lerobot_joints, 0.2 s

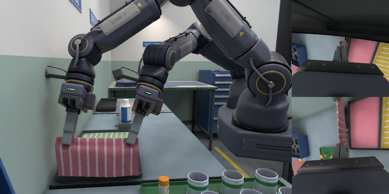R joints -51 84 28 46 -45 46 60, 388 429 108, 19 46 -87, 37 -85 -37, 2. L joints -2 43 -35 79 -23 49 13, 524 485 112, 0 40 -92, 37 -85 -37, 2. Torso joints 506. Base. Camera 213 890 291, 29 -94 -16, -96 -29 0
{"right_j1.pos": -50.6, "right_j2.pos": 83.9, "right_j3.pos": 27.8, "right_j4.pos": 45.6, "right_j5.pos": -45.3, "right_j6.pos": 46.1, "right_j7.pos": 60.0, "right_grip.pos": 2, "left_j1.pos": -1.9, "left_j2.pos": 42.6, "left_j3.pos": -34.8, "left_j4.pos": 78.6, "left_j5.pos": -23.4, "left_j6.pos": 48.6, "left_j7.pos": 13.4, "left_grip.pos": 2, "t1.pos": 505.8, "forward.pos": 0.0, "left.pos": 0.0, "turn_left.pos": 0.0}

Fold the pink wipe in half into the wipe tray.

{"right_j1.pos": -50.5, "right_j2.pos": 84.1, "right_j3.pos": 27.9, "right_j4.pos": 45.6, "right_j5.pos": -45.2, "right_j6.pos": 45.8, "right_j7.pos": 59.9, "right_grip.pos": 3, "left_j1.pos": -2.0, "left_j2.pos": 42.8, "left_j3.pos": -34.9, "left_j4.pos": 78.6, "left_j5.pos": -23.5, "left_j6.pos": 48.4, "left_j7.pos": 13.6, "left_grip.pos": 0, "t1.pos": 505.8, "forward.pos": -0.1, "left.pos": 0.0, "turn_left.pos": 0.0}
